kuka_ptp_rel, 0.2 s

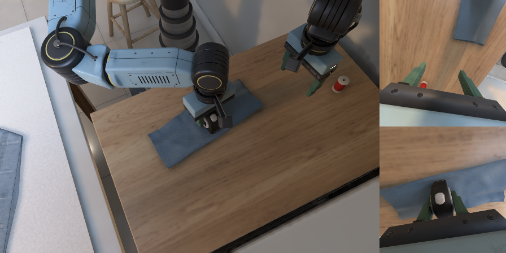R joints 79 26 -77 86 -100 98 50, 496 -116 29, -1 -1 -100, 16 -99 1, 41. L joints 85 21 -73 76 82 -104 -29, 525 110 94, -1 0 -100, -99 -13 1, 80. Torso joints 204. Camera 792 -274 685, -40 14 -90, 42 91 -4

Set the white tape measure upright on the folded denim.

R: GRIP(51.9)
